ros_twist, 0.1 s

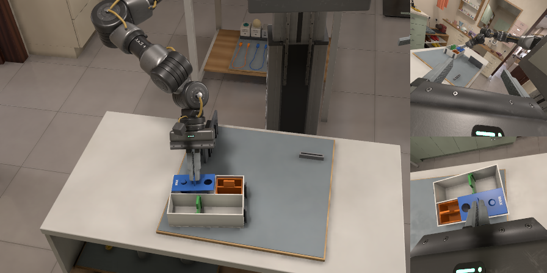R 610 -314 945, 59 4 -81, 0 -100 -5, 3. L 391 234 1145, 19 -98 -7, -94 -20 27, 110. Camera 1471 -172 1918, -72 -9 -69, -6 100 -6

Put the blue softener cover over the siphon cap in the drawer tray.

right_twist: {linear: {x: -0.009, y: -0.008, z: -0.013}, angular: {x: 0.00, y: 0.00, z: 0.00}}
right_gripper: {position: 0.000}
left_twist: {linear: {x: 0.000, y: 0.000, z: 0.000}, angular: {x: 0.00, y: 0.00, z: 0.00}}
left_gripper: {position: 0.110}
